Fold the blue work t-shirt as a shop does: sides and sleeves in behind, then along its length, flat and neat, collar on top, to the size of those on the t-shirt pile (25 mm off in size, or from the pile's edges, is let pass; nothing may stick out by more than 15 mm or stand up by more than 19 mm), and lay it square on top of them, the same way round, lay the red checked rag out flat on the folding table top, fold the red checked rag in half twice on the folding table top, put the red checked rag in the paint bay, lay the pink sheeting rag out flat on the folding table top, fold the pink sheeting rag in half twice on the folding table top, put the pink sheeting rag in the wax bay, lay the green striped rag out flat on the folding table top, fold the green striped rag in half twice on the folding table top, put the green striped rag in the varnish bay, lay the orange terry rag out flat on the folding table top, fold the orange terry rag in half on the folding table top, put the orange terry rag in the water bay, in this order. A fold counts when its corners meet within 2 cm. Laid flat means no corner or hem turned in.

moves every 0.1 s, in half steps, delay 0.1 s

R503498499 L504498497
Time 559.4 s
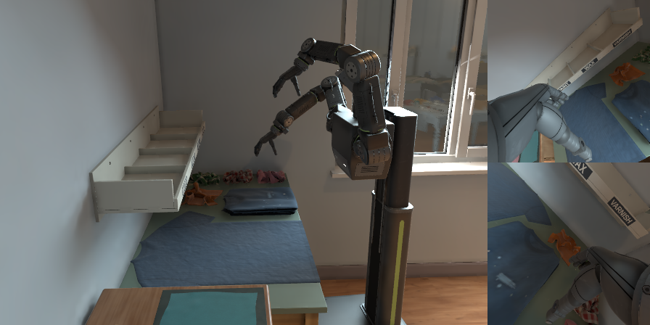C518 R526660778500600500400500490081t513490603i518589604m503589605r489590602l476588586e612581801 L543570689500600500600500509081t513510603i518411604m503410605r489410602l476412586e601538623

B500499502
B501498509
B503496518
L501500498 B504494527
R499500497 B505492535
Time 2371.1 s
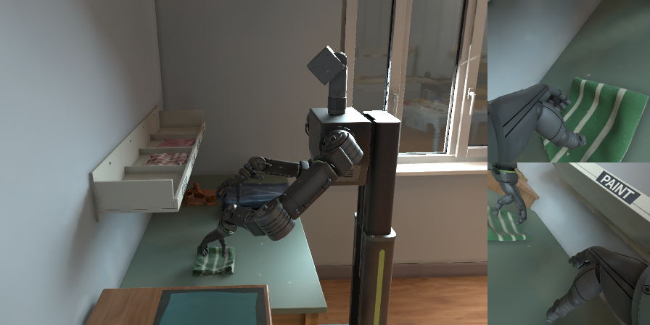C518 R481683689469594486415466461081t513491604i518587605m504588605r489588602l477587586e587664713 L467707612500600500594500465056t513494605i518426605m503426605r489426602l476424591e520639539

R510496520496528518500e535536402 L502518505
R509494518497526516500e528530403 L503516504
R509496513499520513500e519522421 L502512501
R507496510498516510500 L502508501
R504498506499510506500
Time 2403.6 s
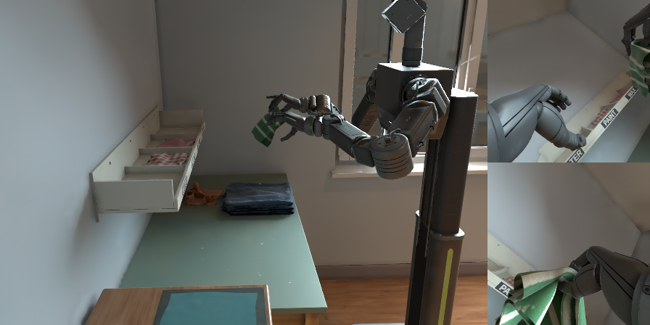C518 R526583672416554501446416500000t514530605i520543606m505541606r490538602l476587586e622622715 L526588609431562537555578471057t513495604i518426605m503426605r489426602l476424591e594583514

hold
hold
hold
hold
R504498500
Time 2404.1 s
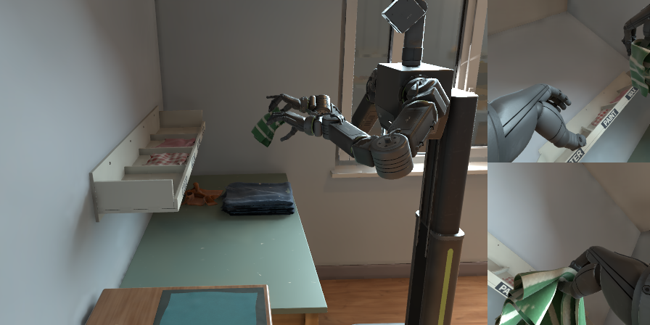C518 R527583672416554501446416500000t514530605i520543606m505541606r490538602l476587586e622622715 L526588609431562537555578471057t513495604i518426605m503426605r489426602l476424591e594583514

hold
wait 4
B502496500
B506490500
B510482500
B514475500
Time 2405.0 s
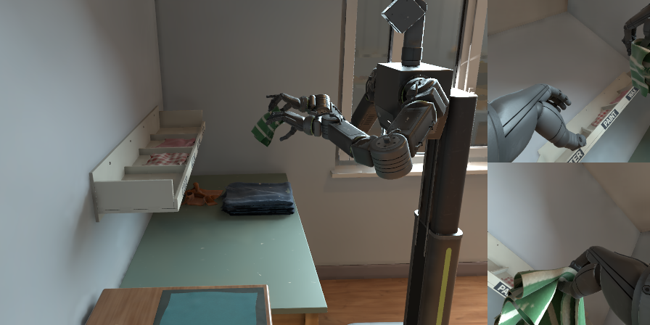C518 R525583674415553501447415499000t514530605i520543606m505541606r490538602l476587586e619622719 L525588611431562537555579471057t513495604i518426605m503426605r489426602l476424591e591583518

L499500511 B519468500
L501500507499500502500 B523462500
R501500503 B525456500
B528451500
B531446499
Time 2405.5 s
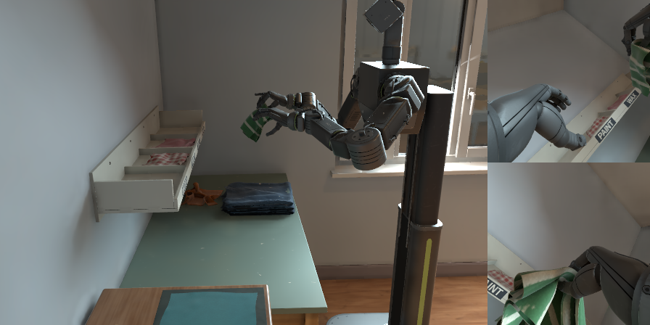C518 R511583699416554501446416500000t514530605i520543606m505541606r490538602l476587586e607622740 L511588636431562537554579471057t513495604i518426605m503426605r489426602l476424591e580584539

B533443499
B534440500
B535438500
B536437500
B536438500
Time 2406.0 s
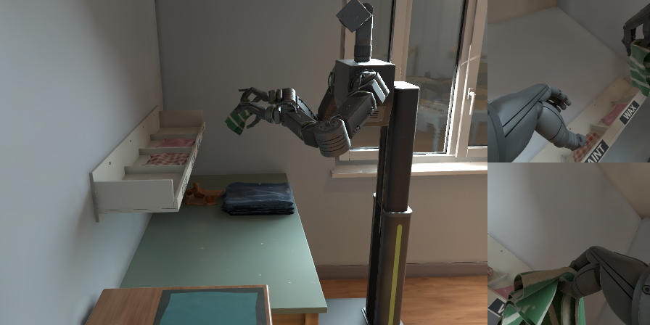C518 R494583729416554501446416500000t514530605i520543606m505541606r490538602l476587586e589622772 L494588666431562537554579471057t513495604i518426605m503426605r489426602l476424591e562584571

B536439500
B535440499
B533443499
B530446500
B528451500
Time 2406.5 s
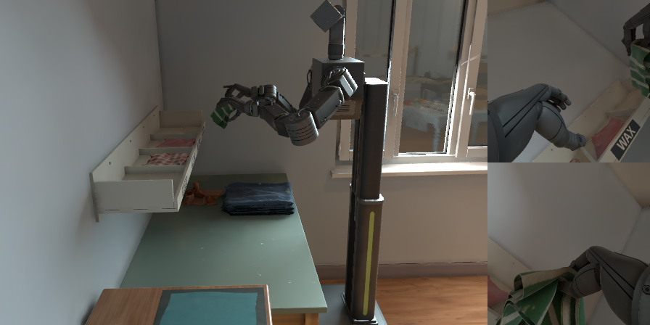C518 R475584763416554501446416500000t514530605i520543606m505541606r490538602l476587586e572622803 L475588700431562537554579470057t513495604i518426605m503426605r489426602l476424591e544584602

B525456500
B522462500
B518468500
B515475500
B510483500
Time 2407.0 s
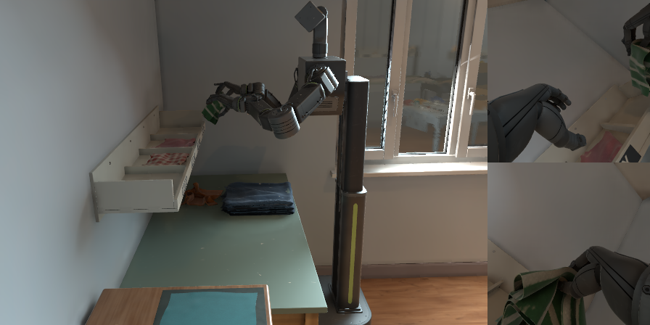C518 R466584780416554501446416500000t514530605i520543606m505541606r490538602l476587586e561622822 L465588717431562537554579470057t513495604i518426605m503426605r489426602l476424591e533584621

B506490500
hold
hold
hold
hold
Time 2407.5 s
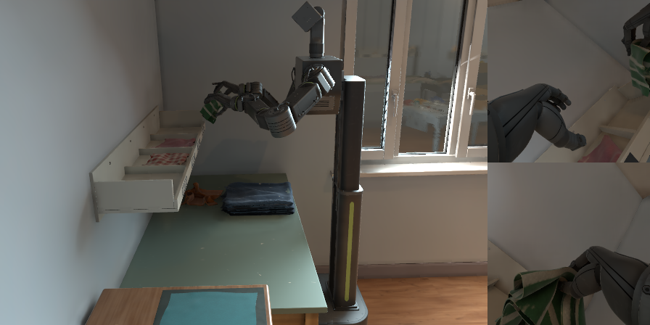C518 R465583782415553501447415500000t514530605i520543606m505541606r490538602l476587586e560622825 L465588719431562537554579471057t513495604i518426605m503426605r489426602l476424591e531584624

hold
hold
hold
hold
hold
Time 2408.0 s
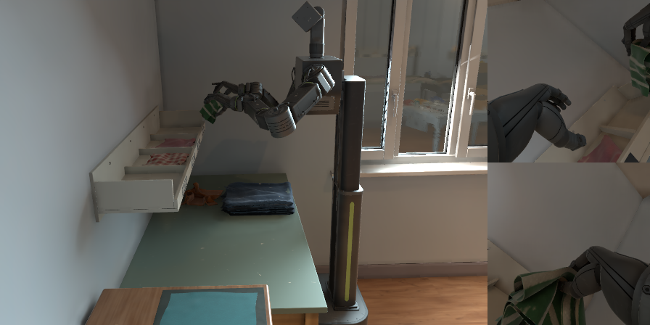C518 R464583782416554501446416500000t514530605i520543606m505541606r490538602l476587586e560622825 L464588719431562537554579470057t513495604i518426605m503426605r489426602l476424591e531584624

hold
hold
hold
hold
hold
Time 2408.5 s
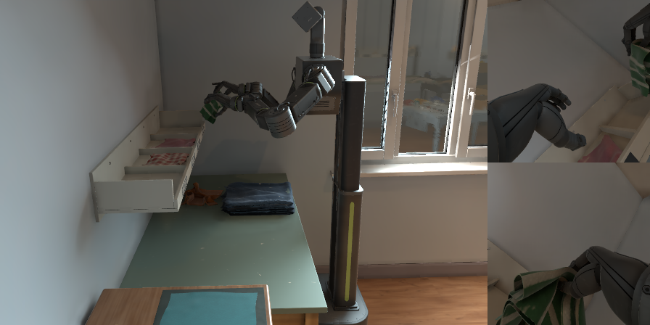C518 R464583782416554501446416500000t514530605i520543606m505541606r490538602l476587586e560622825 L464588719431562537554579471057t513495604i518426605m503426605r489426602l476424591e531584624

hold
hold
R498498499 L499498502
R492498498 L496500503500502500500
R481500498501500498500 L494500504499504497500
R472500498 L489500504
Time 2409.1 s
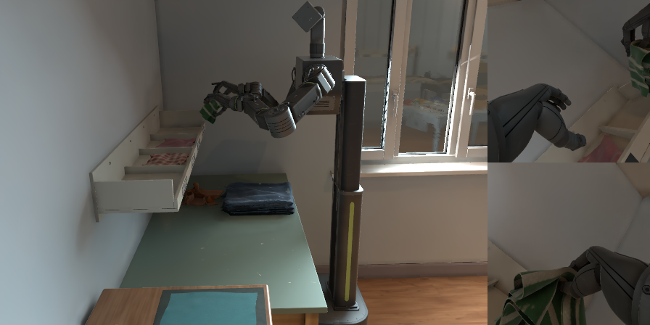C518 R462584782416554501446416500000t514530605i520543606m505541606r490538602l476587586e558622824 L463588719432562538554578470057t513495604i518426605m503426605r489426602l476424591e531583624

R461500497499500497500 L484500506497506496500
R457500498499500497500 L481500507497506496500
R454502499500500496500 L481500509497506496500
R455502497 L481502507498506495500
R455502497500500496500 L481502509496508494500
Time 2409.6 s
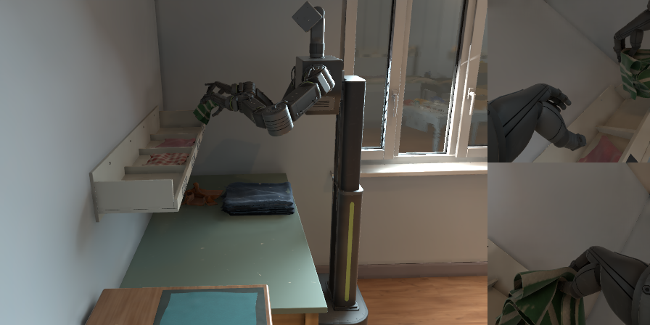C518 R454584781417556501444417500000t514530605i520543606m505541606r490538602l476587586e551620822 L459588721435565540555576467057t513495604i518426605m503426605r489426602l476424591e529582625

R454502499 L479502508496508494500
R453502498499500497500 L479502508495508496500
R452502500499500497500 L477502507497506496500
R452502500500500496500 L477502507497506496500
R452500500e460482495 L478502510496506494500
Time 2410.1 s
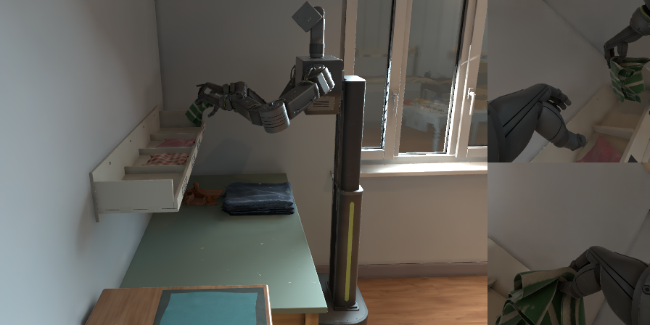C518 R443585781419558501442419500000t514530605i520543606m505541606r490538602l476587586e543619819 L454589722439568541556573462057t513495604i518426605m503426605r489426602l476424591e526579627

R453500500500500496500 L478502510496508494500
R455500501 L478502510496506494500
R455500501499498497500 L478502510496506494500
R453500500499498497500 L478504510495506496500
R453502500500500496500 L478502510495506496500
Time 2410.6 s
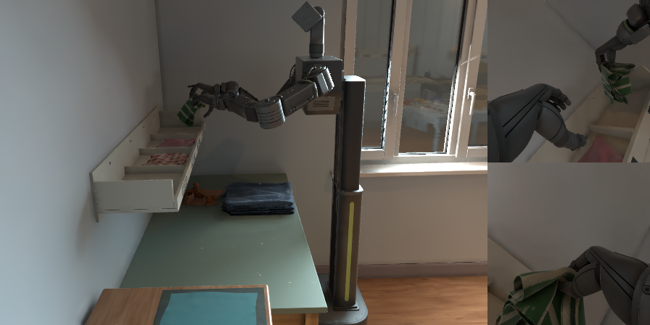C518 R432586781420561500439420500000t514530605i520542606m505541606r490538602l476587586e536615818 L449591725445572542557569457057t513495604i518426605m503426605r489426602l476424591e522576629

R452502500 L478504510495506496500
R452502500 L476502509495506496500
R453502502499500497500 L474504508495506496500
R452504504500500496500 L474504508495506496500
R454504505 L475504511496506494500
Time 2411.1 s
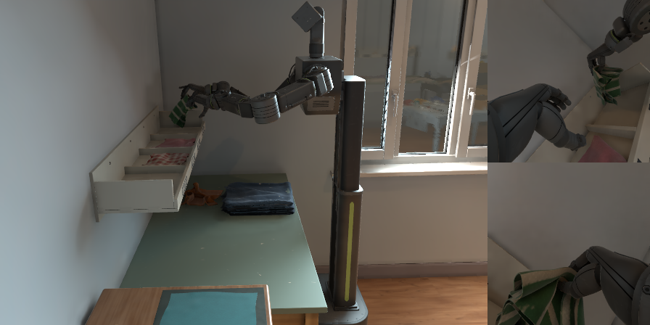C518 R421587781422563501437422500000t514530605i520542606m505541606r490538602l476587586e529612814 L443592726449575542558566452057t513495604i518426605m503426605r489426602l476424591e518572632

R453506502 L473504510494506493500
R453506500501500498500 L473504511494506493500
R453506500500500496500 L470502512494508495500
R453506500 L468504512494508495500
R453508502500500496500 L467504513493510492500
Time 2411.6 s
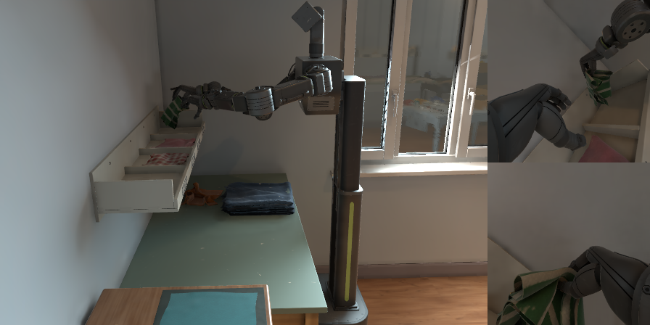C518 R412589781424565501435424500000t514530605i520542606m505541606r490538602l476587586e523607811 L437593729455579542558562447057t513495604i518426605m503426605r489426602l476424591e513566636

R454508503 L465504514493510492500
R455510501500500496500 L461504517491512491500
R460514501 L458506518491512491500
R470522499500500496500 L458506518491512491500
R482530500501500494500 L462504515490512493500
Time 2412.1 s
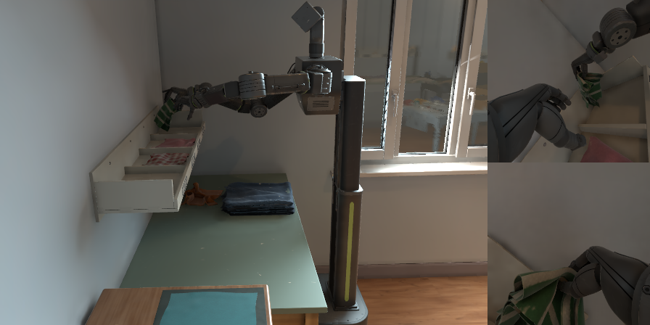C518 R402592781426567500433426500000t514530605i520542606m505541606r490538602l476587586e518603807 L428596733465584541557554438057t513495604i518426605m503426605r489426602l476424591e507551647

R494536499501500494500 L471502511491510496500
R503534499500500496500 L483502508493506497500
R504528500500500496500 L492502503
R505520498 L499500502496502498500
hold
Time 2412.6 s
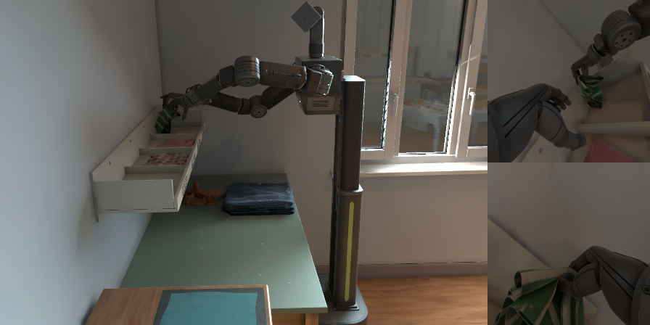C518 R401598781428569501431428500000t514530605i520542606m505541606r490538602l476587586e518604805 L424596734468586539555550433057t513495604i518426605m503426605r489426602l476424591e504542656

L503500499
hold
hold
hold
hold
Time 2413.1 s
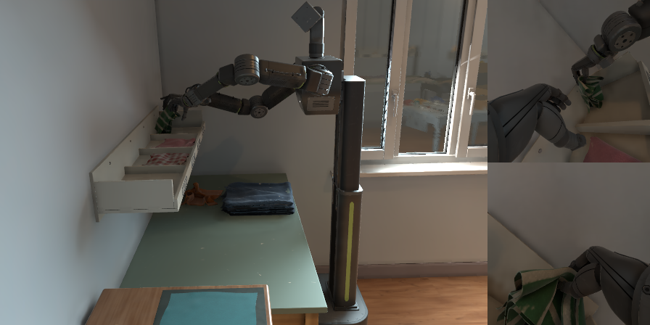C518 R401599781428570501430428500000t514530605i520542606m505541606r490538602l476587586e518604805 L424597734468587538555550433057t513495604i518426605m503426605r489426602l476424591e504541657

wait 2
R506498501
R510498502e500496509
R514498502500498500500
R519498502
R525498503500496500500
